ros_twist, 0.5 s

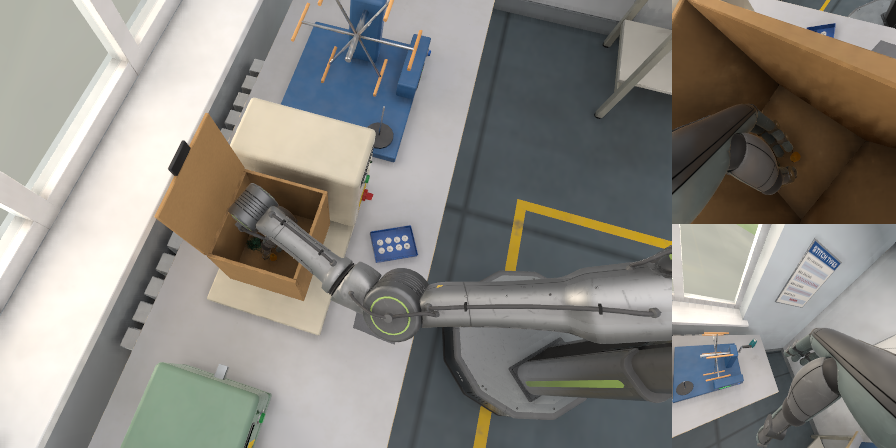R 710 19 880, 0 0 -100, 100 0 0, 114, tips 18 -13 147, 25 124 148, 5 125 149, -15 125 145, -33 123 122. L 564 748 133, -18 45 -87, -40 78 48, 23, tips 18 -36 148, 28 -76 149, 8 -76 149, -12 -48 79, -25 -46 71. Camera 220 757 1148, 30 -17 -94, -47 -89 1

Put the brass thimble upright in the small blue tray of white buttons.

right_twist: {linear: {x: 0.001, y: 0.000, z: 0.000}, angular: {x: 0.00, y: 0.00, z: 0.00}}
right_gripper: {position: 0.114}
right_thumb: {thumb_x: 0.000, thumb_y: 0.000, thumb_z: 0.000}
right_index: {index_x: 0.000, index_y: 0.000, index_z: 0.000}
right_middle: {middle_x: 0.000, middle_y: 0.000, middle_z: 0.000}
right_ring: {ring_x: 0.000, ring_y: 0.000, ring_z: 0.000}
right_little: {little_x: 0.000, little_y: 0.000, little_z: 0.000}
left_twist: {linear: {x: -0.002, y: 0.008, z: -0.007}, angular: {x: -0.21, y: -0.06, z: 0.25}}
left_gripper: {position: 0.030}
left_thumb: {thumb_x: 0.000, thumb_y: 0.000, thumb_z: 0.000}
left_index: {index_x: 0.000, index_y: 0.000, index_z: 0.000}
left_middle: {middle_x: 0.000, middle_y: 0.000, middle_z: 0.000}
left_ring: {ring_x: 0.000, ring_y: 0.000, ring_z: 0.000}
left_little: {little_x: 0.000, little_y: 0.000, little_z: 0.000}
